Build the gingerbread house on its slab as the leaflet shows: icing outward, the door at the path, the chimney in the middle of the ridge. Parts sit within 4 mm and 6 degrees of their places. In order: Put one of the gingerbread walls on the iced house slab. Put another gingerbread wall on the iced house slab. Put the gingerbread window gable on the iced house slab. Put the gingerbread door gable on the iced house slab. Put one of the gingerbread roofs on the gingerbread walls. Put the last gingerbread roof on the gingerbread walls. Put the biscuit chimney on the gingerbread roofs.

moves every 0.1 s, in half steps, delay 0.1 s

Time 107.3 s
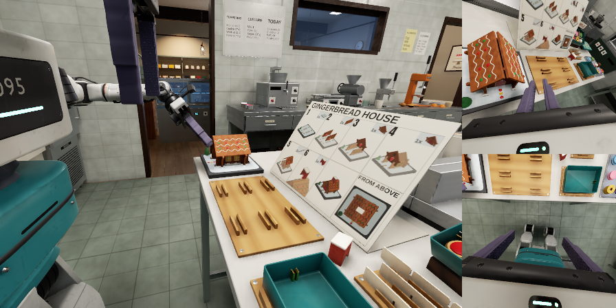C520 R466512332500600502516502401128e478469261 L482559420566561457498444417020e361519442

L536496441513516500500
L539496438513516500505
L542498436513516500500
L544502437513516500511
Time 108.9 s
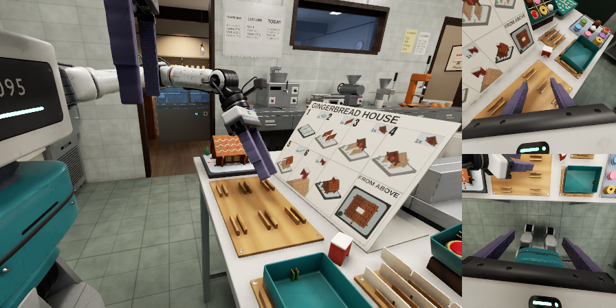C520 R466512332500600502516502401128e477469261 L524562362543580457455478414060e434503438

L553508440513516500500
L551512442513516500500
L550510444511516498500
L547510445513516498500
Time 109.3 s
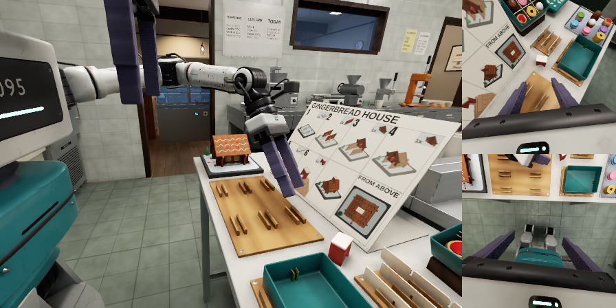C520 R466512332500600502516502401128e477469261 L536564348537584460444485418066e451501424

L547512447513514498500
L546514449511514500500
L542516453511516500500
L538516458513516498500
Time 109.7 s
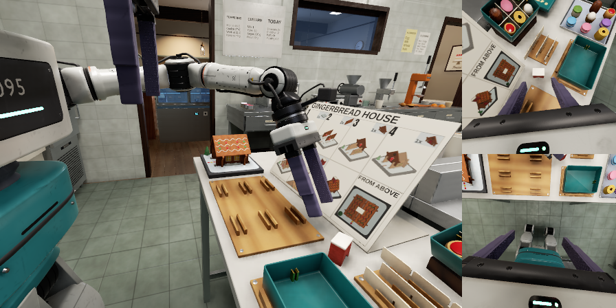C520 R466512332500600502516502401128e477469261 L546567337532588463435492425066e463502407

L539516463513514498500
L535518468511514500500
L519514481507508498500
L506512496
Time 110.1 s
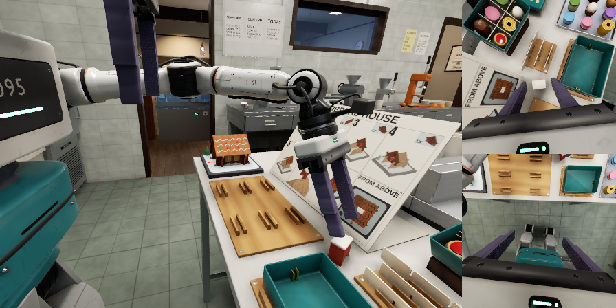C520 R466512332500600502516502401128e477469261 L554570329527591468426498432066e470505389

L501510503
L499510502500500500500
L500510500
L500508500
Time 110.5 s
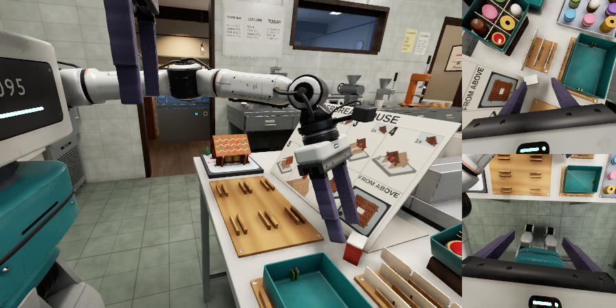C520 R466512332500600502516502401128e478470261 L554573329528591469426499432066e470506388

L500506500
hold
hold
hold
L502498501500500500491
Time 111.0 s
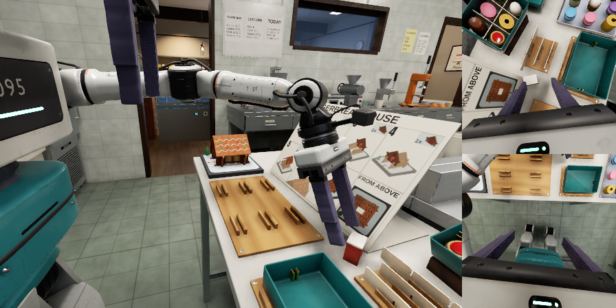C520 R466512332500600502516502401128e478470261 L554574329528591469426499432066e470507388

L508498503499498497500
L512500502497496497500
L512500502497496497500
L513500500497498497494
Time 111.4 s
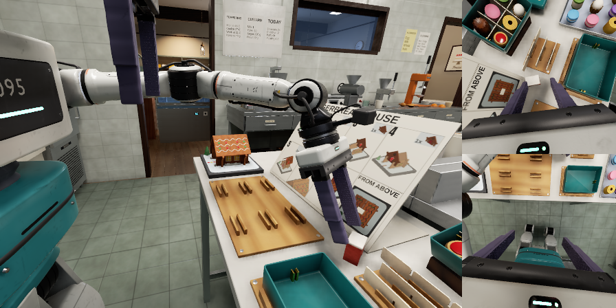C520 R466512332500600502516502401128e478470261 L556574329530590468428500431057e470507388

L513500500497498497500
L513500500497496497500
L513500500497496497500
L513500500497496497500
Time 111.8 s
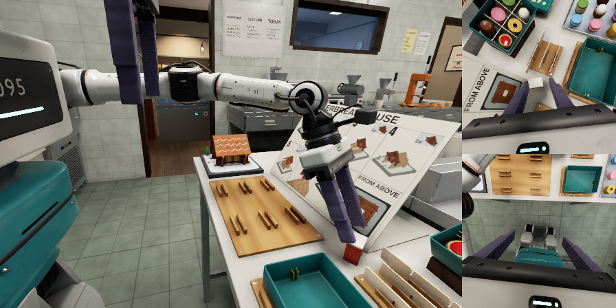C520 R466512332500600502516502401128e478470261 L559574329533588467429500429055e470508388

L513498500
L513498500497498497500
L509502499497498497500
L504506501
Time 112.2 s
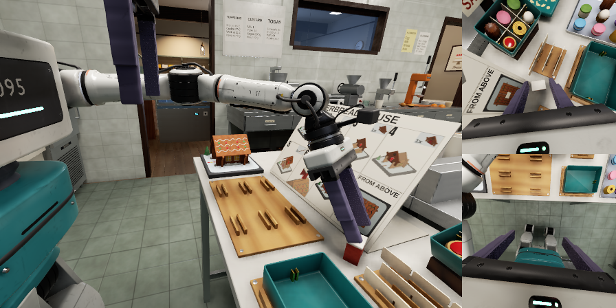C520 R466512332500600502516502401128e478470261 L561574329536587465431500428055e470509387

L500510500
L500512500
L500512500
L500512500
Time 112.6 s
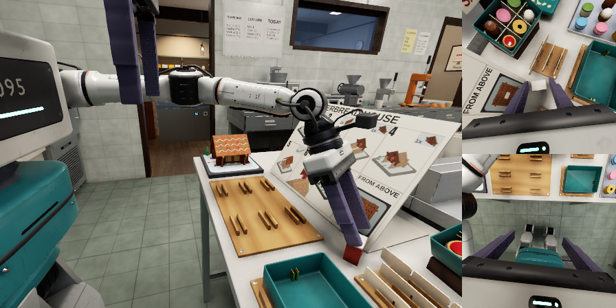C520 R466512332500600502516502401128e478470261 L562576329536587465431500428055e470510387

L500512500
L500512500
L500510500
L501510498
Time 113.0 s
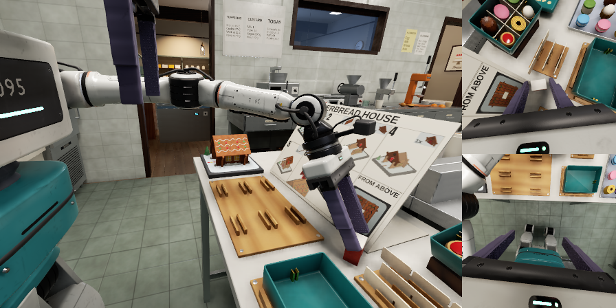C520 R466512332500600502516502401128e478470261 L562578329536587465431500428055e470512387

L500510500
L500512500
L501510503
L499506502
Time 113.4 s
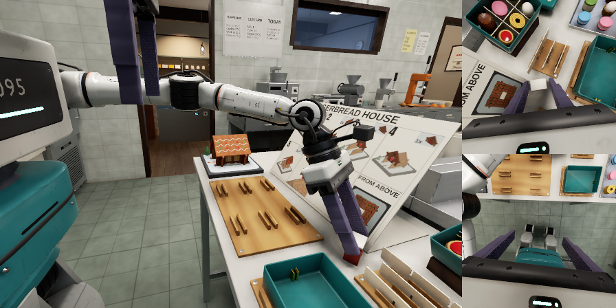C520 R466512332500600502516502401128e478470261 L562581329536587465431500428055e470513387

L500504500
L500504500
L500504500
L502504501
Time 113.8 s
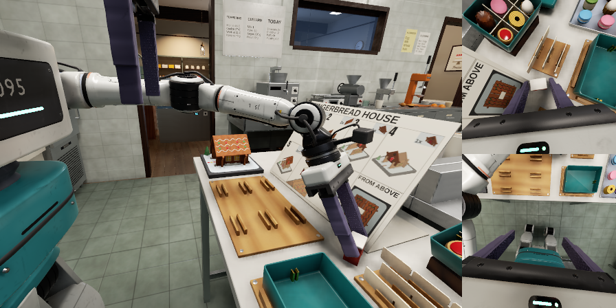C520 R466512332500600502516502401128e478470261 L562582329536587465431500428055e470514387

L502504501
hold
hold
L500500500500500500496
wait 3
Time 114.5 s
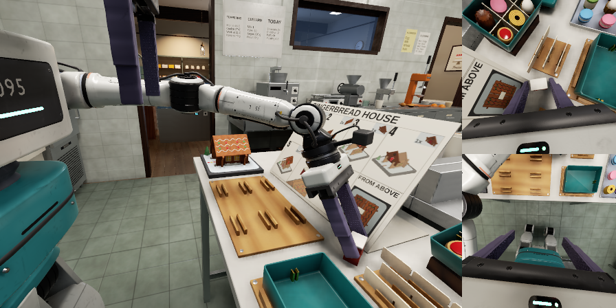C520 R466512332500600502516502401128e478470261 L562582330536587465431500428055e470514386

L500500500500500500496
hold
L500500500500500500496
hold
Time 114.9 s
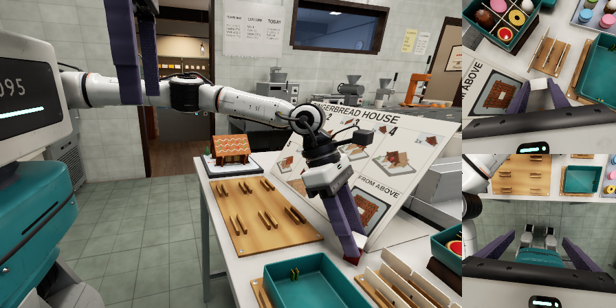C520 R466512332500600502516502401128e478470261 L562582330536587465431500428048e470514386

L500500500500500500496
hold
L500500500500500500496
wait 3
L498494499
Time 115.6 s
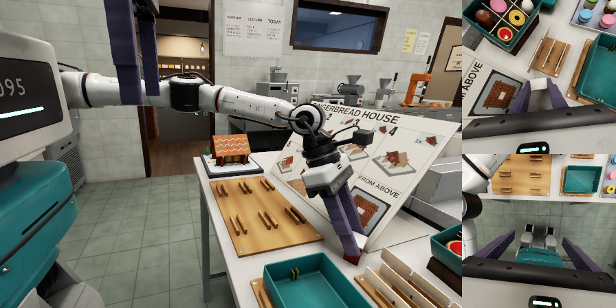C520 R466512332500600502516502401128e478470261 L562582330536587465431500428041e470514386

L496488501
L496486501
L498488499
L498488499
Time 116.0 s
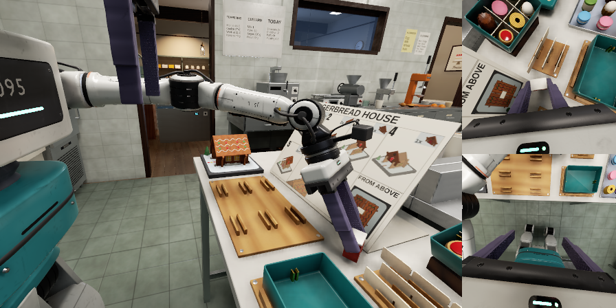C520 R466512332500600502516502401128e478470261 L561580330536587465431500428041e470513388

L496486499
L496486501
L495484502
L490474503
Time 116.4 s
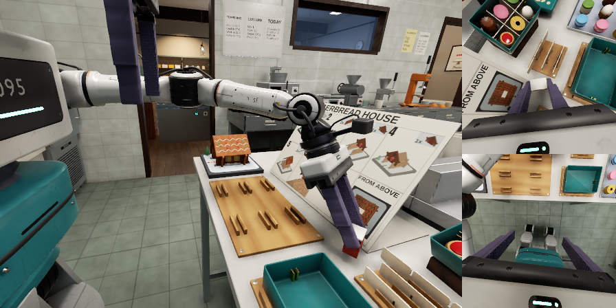C520 R466512332500600502516502401128e478470261 L560577330536587465431500428041e470511388

L485466505
L481462512
L478462520499498502500
L475462527499494502500
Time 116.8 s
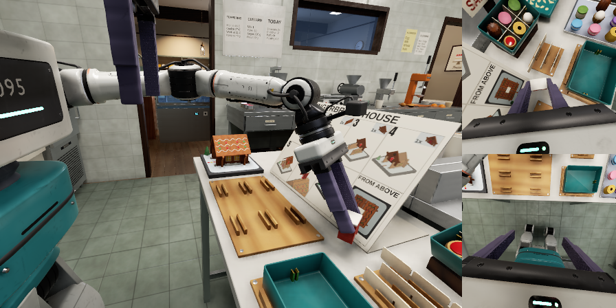C520 R466512332499600502516502401128e478470261 L557570332536587465431500427041e469507393

L475462535500490500500e480462544
L474464544500486500500
L470466547499482502500
L468468552499480502500
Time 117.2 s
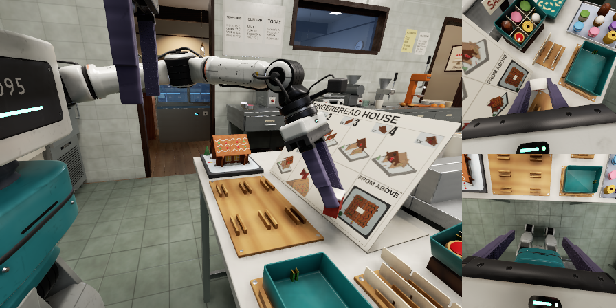C520 R466512332499600502516502401128e478469261 L551561340540586469438500421041e464499403

L468466554500482500500
L466466560502482501500
L464468564501482503500
L464470566499482502500
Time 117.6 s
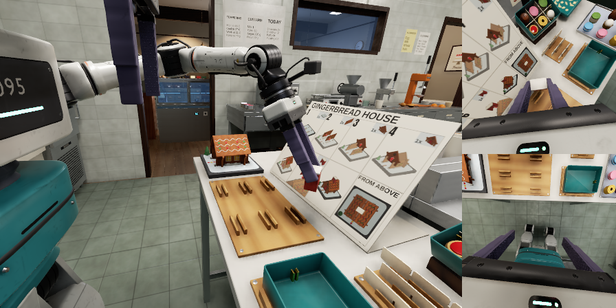C520 R466512332499600502516502401128e478469261 L544554353544586475451500413041e456493414

L462472569499480502500
L461474573502480501500
L461474573502482501500e449484541
L460476575499482502500e445488542
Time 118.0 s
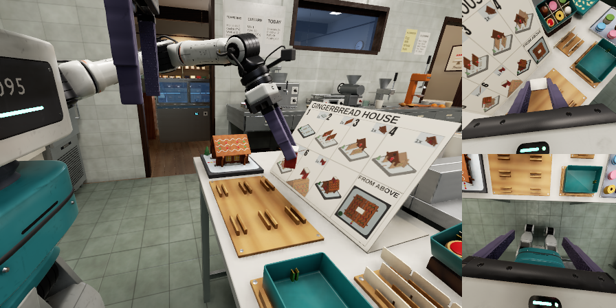C520 R466512332499600502516502401128e478469261 L535547369547586482464500407041e446489425

L461478579499482502500e445498542
L460480581499482502500e443500539
L460480581500482500500
L460482581502480501500
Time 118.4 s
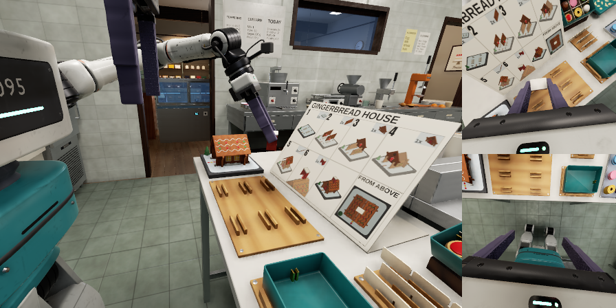C520 R466512332499600502516502401128e478469261 L526542386549586488478499403041e433488435

L462484582502480501500
L463486580499482502500
L463488580499482502500
L463490578502480501500
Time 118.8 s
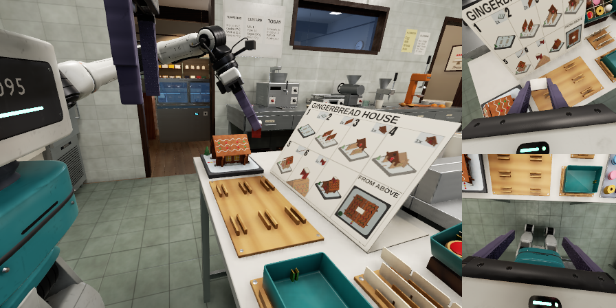C520 R466512332499600502516502401128e478469261 L517539405550586495492499400041e420491442

L467492575502480501500
L469492574500482500500e460508511
L472494573500482500500e460510511
L471498568502480501500
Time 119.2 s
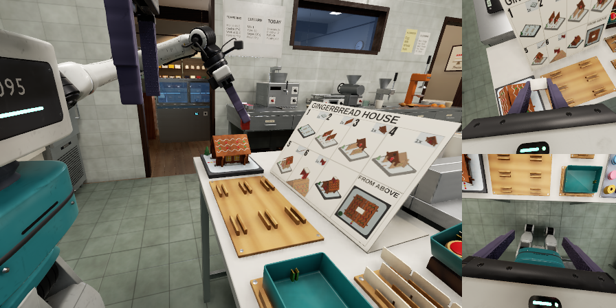C520 R466512332499600502516502401128e478470261 L510537421550586502507499400041e409494446

L471502562502480501500
L473504558500480500500
L474506554500482500500
L477510551500488500500
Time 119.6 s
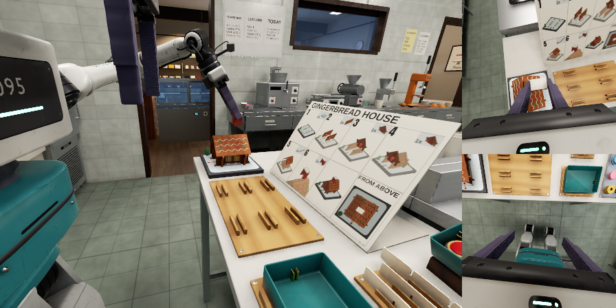C520 R466512332499600502516502401128e478469261 L504538435549586510521499402041e402498448

L480514544
L483518536502498501500
L487518531
L491520524
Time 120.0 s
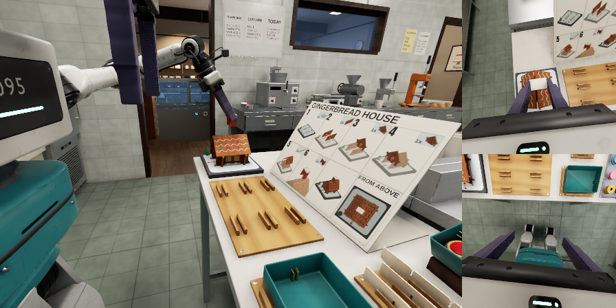C520 R466512332499600502516502401128e478469261 L499541445549586512525500403041e397503449

L493522519
L496518511
L499512502
L501508498
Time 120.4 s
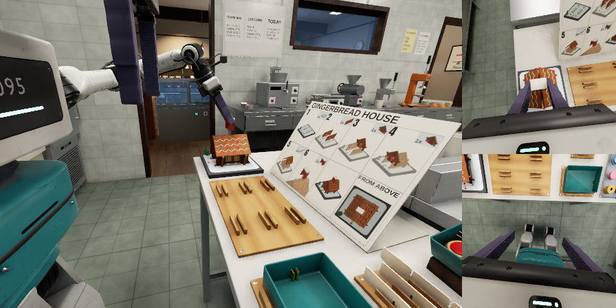C520 R466512332500600502516502401128e478469261 L498545448549586513525500403041e394505449

L501508498
L500508500
L500508500
L500508500
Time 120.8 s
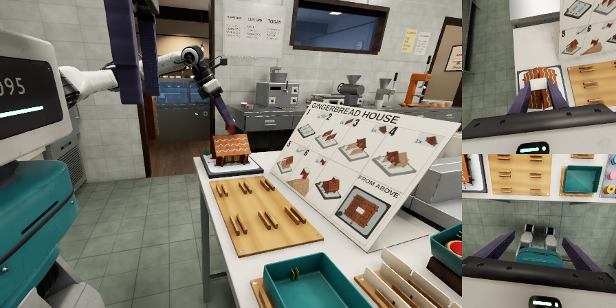C520 R466512332500600502516502401128e478469261 L498547448549586513525500403041e394506449

L500508500
L502508501
L502508501
hold
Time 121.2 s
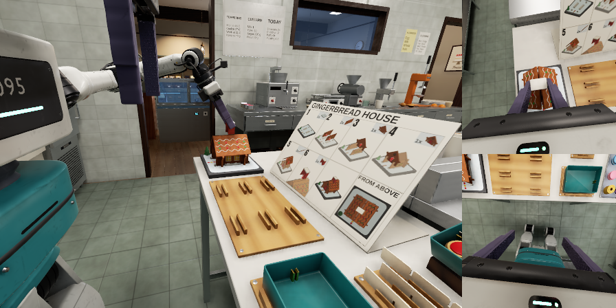C520 R466512332500600502516502401128e478469261 L499549448549586513525500403041e394506449

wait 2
L499500502
L499502502
L500504500
L500506500
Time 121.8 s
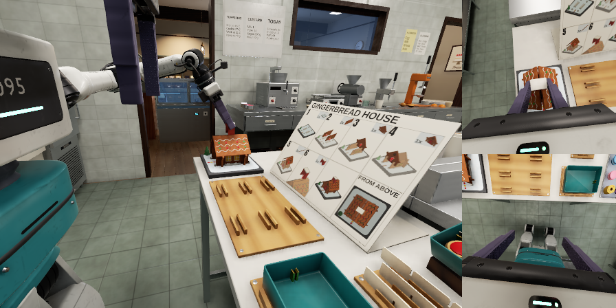C520 R466512332500600502516502401128e478469261 L499549448549586513525500403041e393506449

L498506499
L498504499
L500504500
L500506500
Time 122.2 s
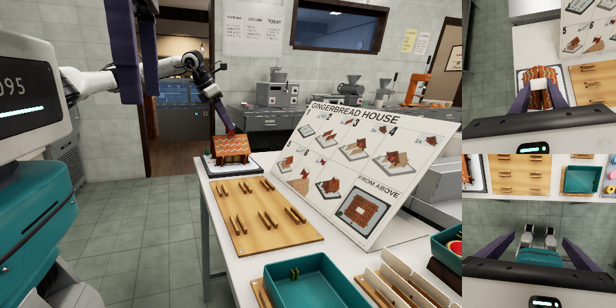C520 R466512332500600502516502401128e478469261 L498550448549586513526500403041e393507449

L500506500
L500504500
L500504500
L500504500
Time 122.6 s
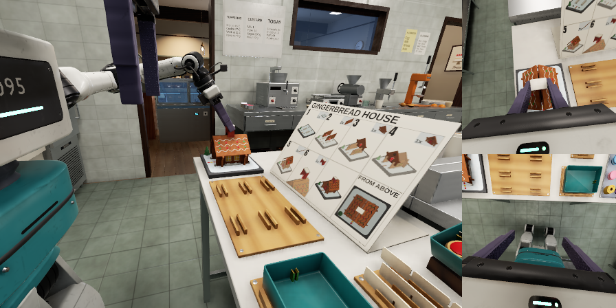C520 R466512332500600502516502401128e478469261 L498552448549586513526500403041e393507449

L500504500
L500504500
L500504500
hold
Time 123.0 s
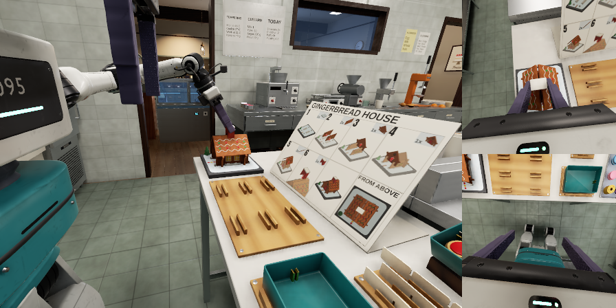C520 R466512332500600502516502401128e478469261 L498553448549586513525500403041e393507449

hold
L498502499
hold
L500502500
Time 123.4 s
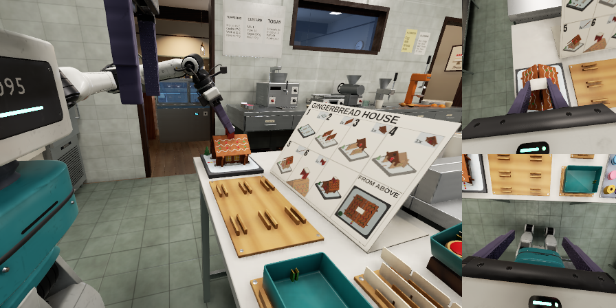C520 R466512332500600502516502401128e478469261 L498553448549586513525500403041e393507449

hold
L500502500
hold
hold
L500504500
hold
L500500500
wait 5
L500500500500500500523
hold
hold
hold
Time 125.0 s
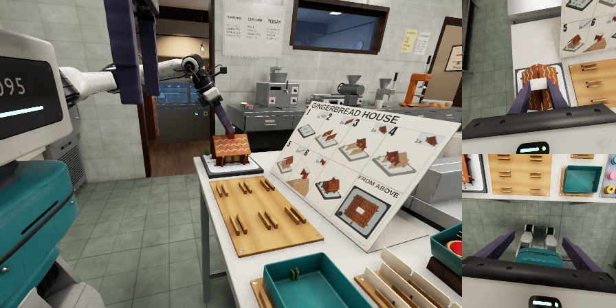C520 R466512332500600502516502401128e478469261 L498553448549586513525500403041e393508449

hold
hold
hold
hold
L498490499
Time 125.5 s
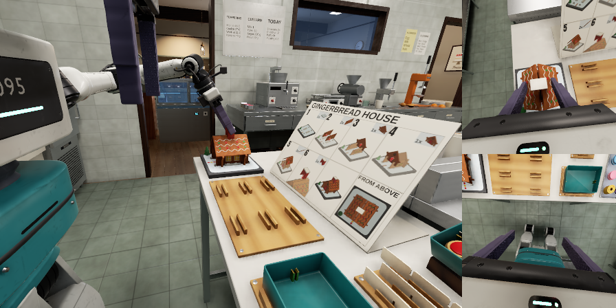C520 R466512332500600502516502401128e478469261 L498553448549586513525500403064e393508449

L496480501
L496474501
L496474501
L496474499
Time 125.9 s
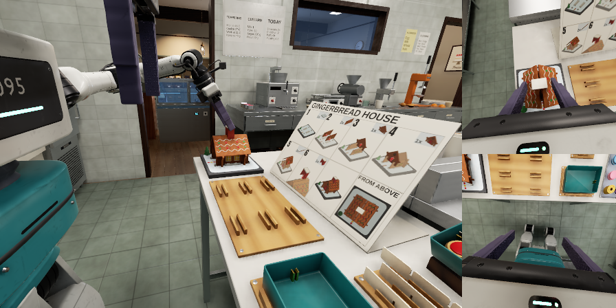C520 R466512332500600502516502401128e478469261 L497549448549586513525500403064e392507449

L496474499500500500540
L490472499500500500540
L482470498500500500540
L473472497499500502540
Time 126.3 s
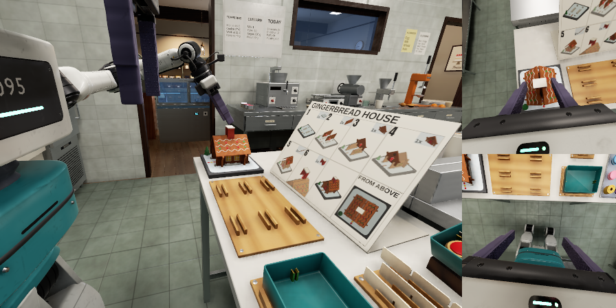C520 R466512332499600502516502401128e478469261 L496543448549586513525500403066e392507449

L467474497499500502540
L462478499500500500530
L458480498
L453482496
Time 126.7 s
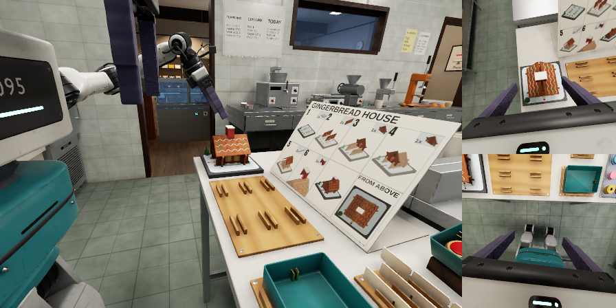C520 R466512332499600502516502401128e478469261 L488537447549586512525500403128e388508449

L450482497
L449486499
L450490497
L449490499
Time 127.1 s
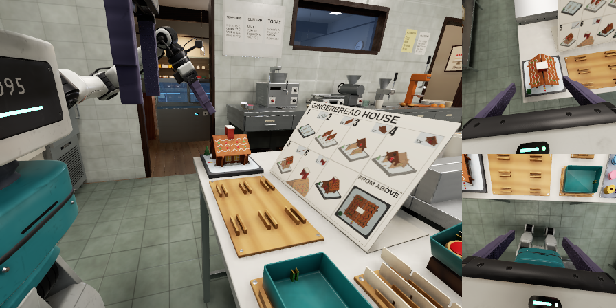C520 R466512332499600502516502401128e478469261 L477534446549586513525500403128e382513449

L453492500
L472496501
hold
hold
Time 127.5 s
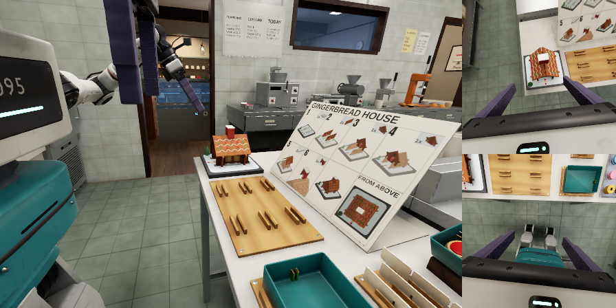C520 R466512332499600502516502401128e478469261 L469532446549586512525500403128e376517447

hold
hold
hold
hold
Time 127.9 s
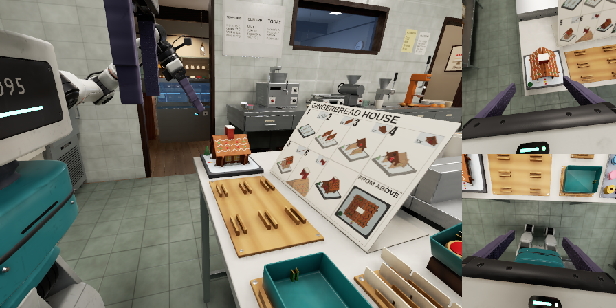C520 R466512332500600502516502401128e478469261 L469532446549586512525500403128e377517447

hold
hold
hold
hold
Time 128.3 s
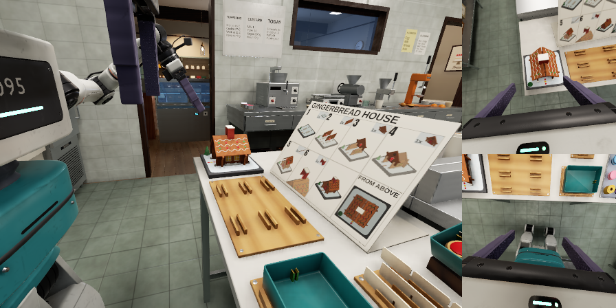C520 R466512332500600502516502401128e478469261 L469532446549586512525500403128e377517447

done
